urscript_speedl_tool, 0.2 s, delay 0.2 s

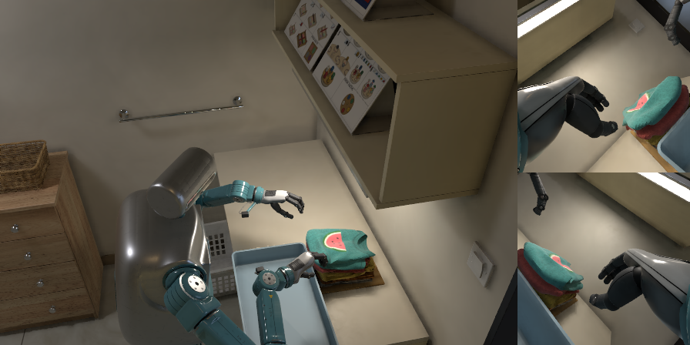R 152 1177 1047, 56 75 36, 62 -67 41, 35, tips 15 22 124, 21 72 126, 4 72 125. L 99 1173 1315, 68 72 -12, -71 69 12, 34, tips 15 -22 124, 21 -72 125, 4 -71 125. Base. Camera 1378, -2 60 80, 100 3 0

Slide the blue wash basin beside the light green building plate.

speedl(in_tool([-0.085, -0.097, -0.049, 0.30, 0.30, -0.46]), a=5) # right
rq_move(156) # right
set_thumb([0.000, 0.000, 0.000]) # right
set_index([0.000, 0.000, 0.000]) # right
set_middle([0.000, 0.006, 0.001]) # right
speedl(in_tool([0.032, 0.049, -0.004, -0.34, 0.33, 0.45]), a=5) # left
rq_move(154) # left
set_thumb([0.000, 0.007, 0.000]) # left
set_index([0.000, 0.000, 0.000]) # left
set_middle([0.000, -0.007, 0.000]) # left
set_base([0.000, 0.000, 0.00])
